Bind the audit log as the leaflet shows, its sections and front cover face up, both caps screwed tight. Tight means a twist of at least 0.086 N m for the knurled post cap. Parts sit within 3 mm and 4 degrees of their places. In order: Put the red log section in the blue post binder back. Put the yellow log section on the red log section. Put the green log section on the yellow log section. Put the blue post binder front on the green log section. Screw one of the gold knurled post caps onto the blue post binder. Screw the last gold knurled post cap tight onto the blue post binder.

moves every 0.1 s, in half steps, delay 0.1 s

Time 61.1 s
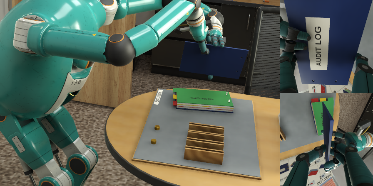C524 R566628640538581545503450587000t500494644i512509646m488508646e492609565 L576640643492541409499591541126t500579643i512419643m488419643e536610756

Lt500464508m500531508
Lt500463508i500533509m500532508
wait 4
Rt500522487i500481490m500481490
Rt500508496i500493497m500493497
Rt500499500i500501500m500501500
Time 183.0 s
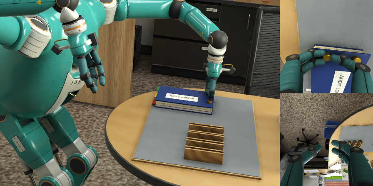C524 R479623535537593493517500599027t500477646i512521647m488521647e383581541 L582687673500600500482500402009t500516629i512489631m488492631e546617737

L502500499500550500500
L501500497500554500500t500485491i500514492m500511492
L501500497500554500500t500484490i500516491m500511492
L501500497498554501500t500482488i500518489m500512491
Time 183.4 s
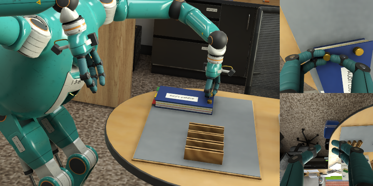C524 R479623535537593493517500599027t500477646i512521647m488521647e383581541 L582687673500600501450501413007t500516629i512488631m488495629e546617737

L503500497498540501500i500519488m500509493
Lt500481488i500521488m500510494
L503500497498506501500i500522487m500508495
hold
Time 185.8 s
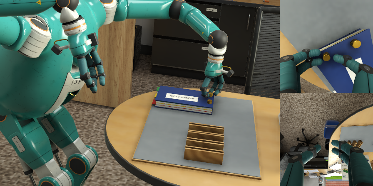C524 R479623535537593493517500599027t500477646i512521647m488521647e383581541 L582686672500600500435500424031t500525630i512476631m488477630e546617736

Li500502500m500500501
Lt500499500m500504501
hold
Lm500502500
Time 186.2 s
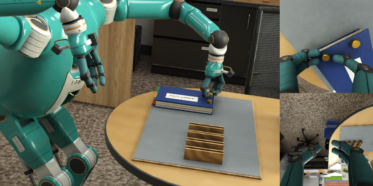C524 R479623535537593493517500599027t500477646i512521647m488521647e383581541 L582686672499600499435499424028t500523630i512478631m488478631e546618736

L500500500t500497500i500504500m500504500
Lt500496500i500505500m500505500
Lt500496500i500505500m500505500
Lt500497500i500505500m500505500
Lt500497500i500505500m500505500
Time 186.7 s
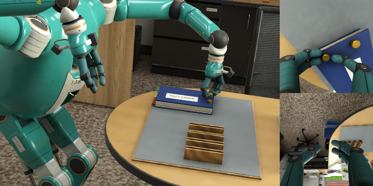C524 R479623535537593493517500599027t500477646i512521647m488521647e383581541 L582686672499600499435499424020t500519630i512483631m488482631e546618736

Lt500497500i500505500m500505500
Lt500496500i500505500m500505500
Lt500496500i500505500m500505500
Lt500501500i500505500m500505500
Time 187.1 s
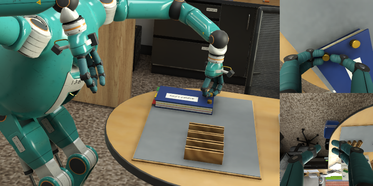C524 R479623535537593493517500599027t500477646i512521647m488521647e383581541 L582686672499600499435499424011t500516630i512488631m488488631e546618736

Lt500497497i500503498m500503498
Lt500490492i500508494m500509494
Lt500482488i500513491m500513491
Lt500482488i500515490m500515490
Lt500482489i500516490m500516490
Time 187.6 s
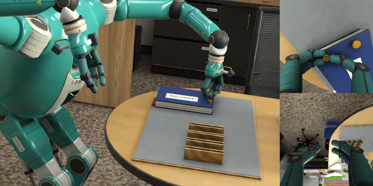C524 R479623535537593493517500599027t500477646i512521647m488521647e383581541 L582686672499600500435499424009t500514629i512489631m488488631e546618736

hold
hold
Lm500517489
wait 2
L500500500500512500500
L500500500500524500500
L500500500500528500500
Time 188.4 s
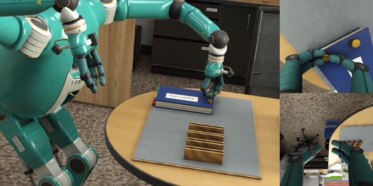C524 R479623535537593493517500599027t500477646i512521647m488521647e383581541 L582686672499600500427499431009t500514629i512489631m488489631e546618736

L499500498500528500500
L500500500500494500500
hold
hold
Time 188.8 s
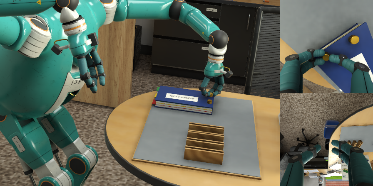C524 R479623535537593493517500599027t500477646i512521647m488521647e383581541 L582686672499600500427500431009t500514629i512489631m488489631e546618736

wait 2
Lt500488493i500512493m500511493
L500500500500498500500t500497499i500503499m500503499
Lt500501500i500499500m500499500
L500498500t500503500i500497500m500497500
L500496500t500504500i500496500m500496500
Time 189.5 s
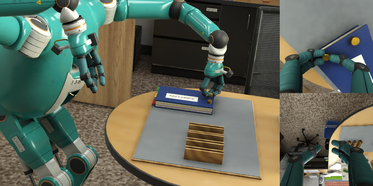C524 R479623535537593493517500599027t500477646i512521647m488521647e383581541 L582686672500600500428500431010t500516629i512488631m488488632e546618736

L500492500t500505500i500493500m500493500
L500482500500494500500t500507500i500491499m500490499
L499476498500482500500t500505500m500493499
L500478494500456500500
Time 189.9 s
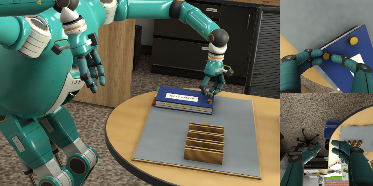C524 R479623535537593493517500599027t500477646i512521647m488521647e383581541 L582684672500600500430500428024t500522629i512481631m488481631e546616737

L498486488500430500500
L497492484500408500500
L497498484500396500500
L497500484500392500500t500499500e505496488
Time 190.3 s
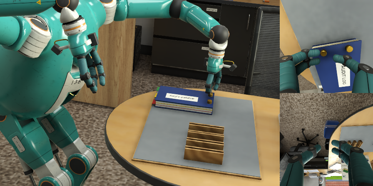C524 R479623535537593493517500599027t500477646i512521647m488521647e383581541 L582681669500600499488499401029t500524629i512478630m488478631e547616735

L497500484502390499500
L497500484502390499500
L496500482500390500500
L496502482500388500500
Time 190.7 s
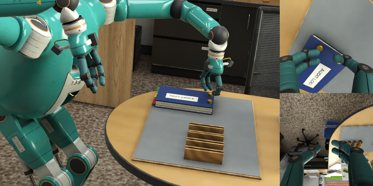C524 R479623535537593493517500599027t500477646i512521647m488521647e383581541 L581681665500600500564500423028t500523629i512478630m488478631e547616732

L497500484500388500500
L497500484500390500500
L497500484500390500500e503496484
L496500482500390500500
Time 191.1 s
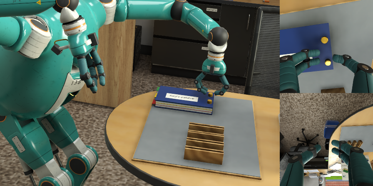C524 R479623535537593493517500599027t500477646i512521647m488521647e383581541 L580681662500600500599500484028t500523629i512478630m488478631e548616729

L497500484500390500500
L497502484501390502500
L496500482500390500500
L496500482500390500500
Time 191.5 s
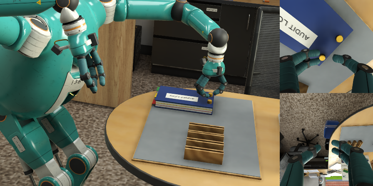C524 R479623535537593493517500599027t500477646i512521647m488521647e383581541 L580681659500600500579500561028t500523629i512478630m488478631e549617726

L497500484500394500500
L498504488500412500500
L499506490500434500500
L500508494500460500500
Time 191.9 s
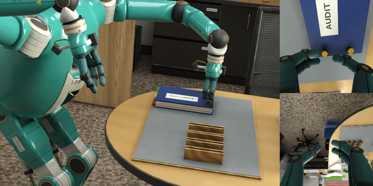C524 R479623535537593493517500599027t500477646i512521647m488521647e383581541 L579682655500600500516500599028t500523629i512478630m488478631e549618723

L499508496500482500500e501496496
L500506500
hold
hold
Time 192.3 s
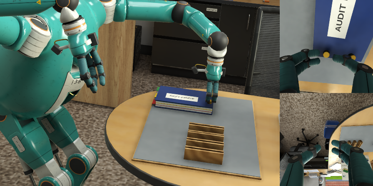C524 R479623535537593493517500599027t500477646i512521647m488521647e383580541 L579683655500600500508500600028t500523629i512478630m488478631e549618723

L500500500
hold
L498504501
L498508501
L498512501
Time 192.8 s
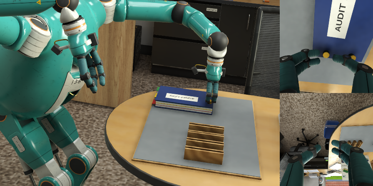C524 R479623535537593493517500599027t500477646i512521647m488521647e383580541 L579684655500600500508500600028t500523629i512478630m488478631e549618723

L498514501t500496500i500504500m500504500
L498512501t500495500i500505500m500505500
L500510500m500505500
Lt500497500i500505500m500505500
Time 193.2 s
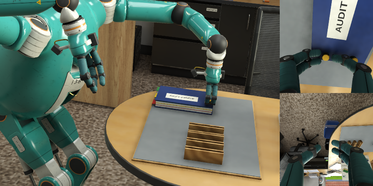C524 R479623535537593493517500599027t500477646i512521647m488521647e383580541 L579686655500600500509500600020t500519629i512482630m488482631e549619723

Lt500498500i500505500m500505500
Lt500498500i500505500m500505500
Lt500497500i500505500m500505500
Lt500496500i500505500m500501500
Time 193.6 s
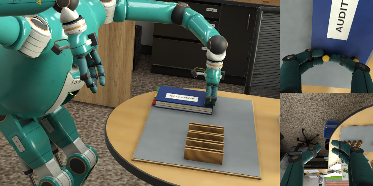C524 R479623535537593493517500599027t500477646i512521647m488521647e383580541 L579686655500600500509500600013t500516630i512487630m488487631e549619723

Lt500501500i500505500
Li500505500m500500499
Lt500497498i500502499m500504498
Lt500489494i500507495m500509495
Lt500485491i500509493m500512493
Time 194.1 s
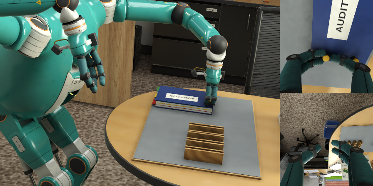C524 R479623535537593493517500599027t500477646i512521647m488521647e383580541 L579686655500600500509500600010t500516629i512491631m488487631e549619723

Lt500487492i500509494
Li500510495m500513493
Lt500487493m500514493
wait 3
L503500501
L507500502500498500500
L511500503t500487491i500510493m500515491
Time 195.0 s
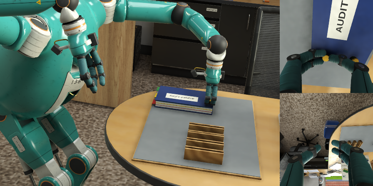C524 R479623535537593493517500599027t500477646i512521647m488521647e383580541 L579686655500600500508500600008t500514629i512491631m488487631e549619723

L518500503500496500500t500485490i500512492m500516490
L524500503500494500500t500483489i500513491m500518489
L528500504502494499500t500483488i500514491m500518488
L531500505502494499500
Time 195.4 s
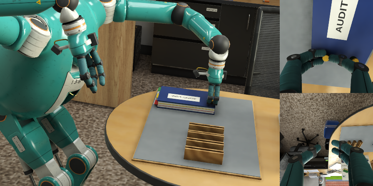C524 R479623535537593493517500599027t500477646i512521647m488521647e383580541 L582686656500600500505500600008t500514629i512492630m488487631e549620722

L533500504500494500500
L533500506500492500500
L533500504499492498500
L531500505499494498500
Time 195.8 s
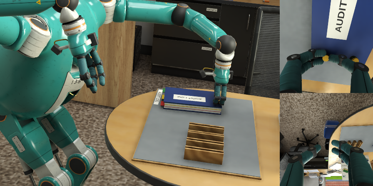C524 R479623535537593493517500599027t500477646i512521647m488521647e383580541 L589686657500600500499500600008t500514629i512492630m488487631e550620720

L531500505500494500500
L527500504500494500500
L521500502
L517500501501496497500
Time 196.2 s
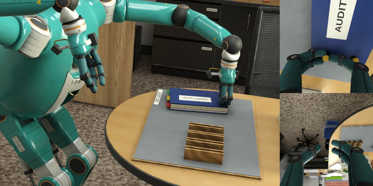C524 R479623535537593493517500599027t500477646i512521647m488521647e383580541 L593686658499600500496500600008t500514629i512492630m488487631e550620718

L513500502
L509500501
L506500500500500500500
hold
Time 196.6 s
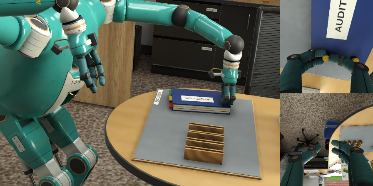C524 R479623535537593493517500599027t500477646i512521647m488521647e383580541 L595686658500600500495500600008t500514629i512492630m488487631e550620717

hold
L502500499
L500500500500504500500
L500500500500530500500
L500500500500558500500t500486491i500510494m500517490
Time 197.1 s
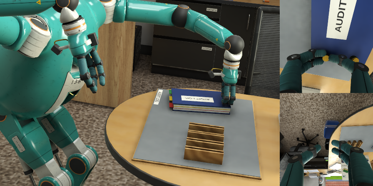C524 R479623535537593493517500599027t500477646i512521647m488521647e383580541 L595686658500600500498500600008t500514629i512492630m488487631e550620717

L500500500500572500500t500488493i500509495m500515491
L500500500500576500500
L500500500500576500500
L500500500500576500500
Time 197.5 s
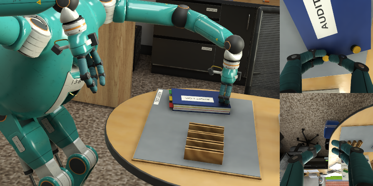C524 R479623535537593493517500599027t500477646i512521647m488521647e383580541 L595686658500600500549500587008t500514629i512492630m488487631e550621717

L498500501500574500500
L498500501502574499500
L498500501502576499500t500486491i500510494m500516489
L498500501500576500500t500484490i500511493m500518488
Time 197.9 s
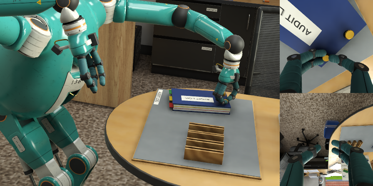C524 R479623535537593493517500599027t500477646i512521647m488521647e383580541 L595686658500600500587499549008t500514629i512492631m488487631e550621717

L498500501500574500500t500483488i500512492m500519487
L498500501500574500500
L496500501500576500500
L496500501500576500500
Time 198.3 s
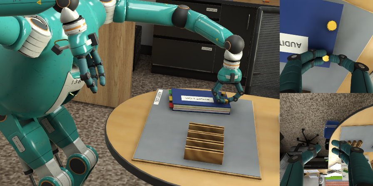C524 R479623535537593493517500599027t500477646i512521647m488521647e383580541 L595686658501600500599499488008t500514629i512492630m488487631e550621718

L496500501500574500500
L498500501502574499500
L498500501502576499500
L498500501500576500500
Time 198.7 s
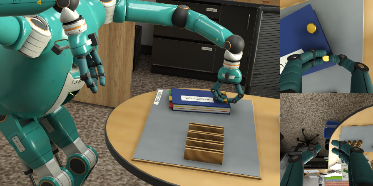C524 R479623535537593493517500599027t500477646i512521647m488521647e383580541 L595686658501600500583499444008t500514629i512492630m488487631e550621717

L499500503500574500500
L497500503500572500500
L497500503500556500500
L499500503500536500500
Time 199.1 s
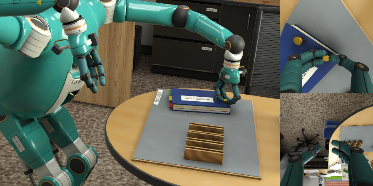C524 R479623534537593493517500599027t500477646i512521647m488521647e383580541 L595686658500600499543499410008t500514629i512492630m488487631e550621718

L500500500500490500500
hold
hold
hold
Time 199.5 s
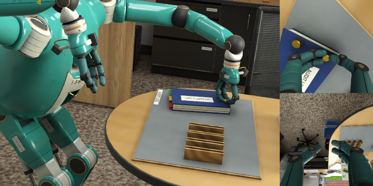C524 R479623535537593493517500599027t500477646i512521647m488521647e383580541 L595686658500600499543499410007t500514629i512493630m488487631e550621717

hold
L498500501500514500500
L500500500500528500500
L500500500500534500500
L500500500500532500500
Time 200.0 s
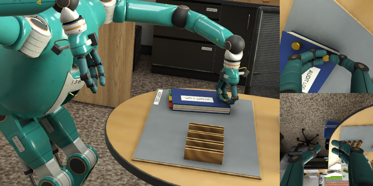C524 R479623535537593493517500599027t500477646i512521647m488521647e383580541 L595686658500600500531500405007t500514629i512493630m488487631e550621717

L500500500500522500500
Li500511494m500519486
hold
hold
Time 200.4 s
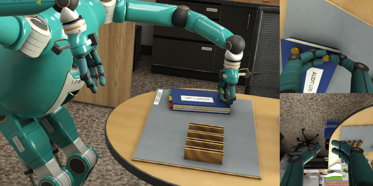C524 R479623535537593493517500599027t500477646i512521647m488521647e383580541 L595686658500600500520500402007t500514629i512492630m488487631e550621717

Lt500491495i500506497m500511494
Lt500501500i500501500m500501500
L501498502t500502500i500499500m500499500
Lt500503500i500497500m500497500
L500494500t500503500i500495500m500495500
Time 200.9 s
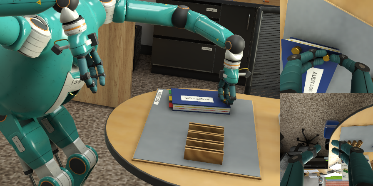C524 R479623535537593493517500599027t500477646i512521647m488521647e383580541 L595686658500600500519500402012t500517630i512491630m488486631e550621717

L498486501t500507501i500488500m500492500
L498468501t500509499i500487500m500492499
L497454503t500506500
L488442514t500502499
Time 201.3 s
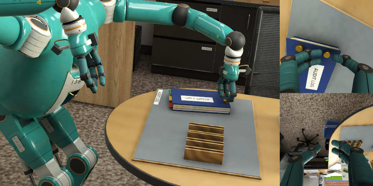C524 R479623535537593493517500599027t500477646i512521647m488521647e383580541 L595680658500600499519499402029t500525630i512479631m488478631e550618718

L474436529
L459434549
L446436561
L441440567
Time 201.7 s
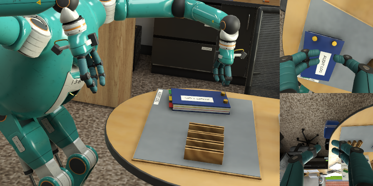C524 R479623535537593493517500599027t500477646i512521647m488521647e383580541 L585664670501600499519499402030t500524629i512477631m488477631e547611732

L444444562
L458458547
L474472529
L486486515
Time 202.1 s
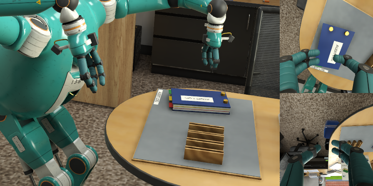C524 R479623535537593493517500599027t500477646i512521647m488521647e383580541 L578657678501600499519499402030t500524629i512477631m488477631e542605744

hold
hold
hold
hold
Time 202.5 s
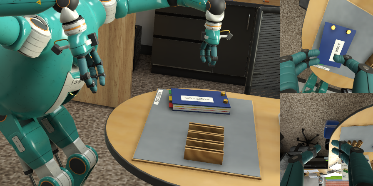C524 R479623535537593493517500599027t500477646i512521647m488521647e383580541 L577656679500600499519499402030t500524629i512477631m488477631e542605745

hold
hold
hold
hold
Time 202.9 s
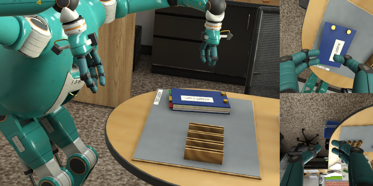C524 R479623535537593493517500599027t500477646i512521647m488521647e383580541 L577656679500600500519499402030t500524629i512477631m488477631e542605745

hold
hold
hold
hold
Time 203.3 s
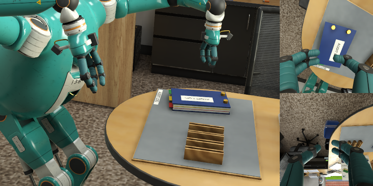C524 R479623535537593493517500599027t500477646i512521647m488521647e383580541 L577656679500600499519499402030t500524629i512477631m488477631e542605745

done
